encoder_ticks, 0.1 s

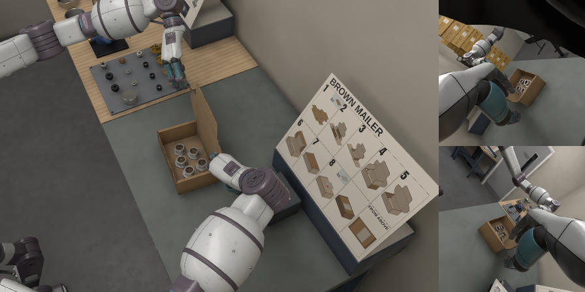R joints 103 52 -69 82 128 -75 -88, 778 -231 181, 19 30 -93, -30 92 24, 47, tips 21 24 153, 30 92 154, 6 92 155. L joints 97 37 -52 69 116 -93 -91, 819 184 179, 12 -32 -94, 46 86 -23, 48, tips 21 -23 153, 30 -92 155, 6 -93 154. Torso joints 426. Base. Camera 487 -785 1201, 26 53 -81, 90 -44 0
3218,2644,1267,2984,3501,1192,1051,47,21,24,153,30,92,154,6,92,155,3148,2470,1462,2829,3365,994,1014,48,21,-23,153,30,-92,155,6,-93,154,426,0,0,2048

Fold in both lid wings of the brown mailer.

3216,2614,1280,2935,3523,1111,959,47,21,24,153,30,91,154,6,92,155,3168,2437,1454,2765,3386,915,920,49,21,-23,153,30,-92,155,6,-92,155,426,0,0,2048
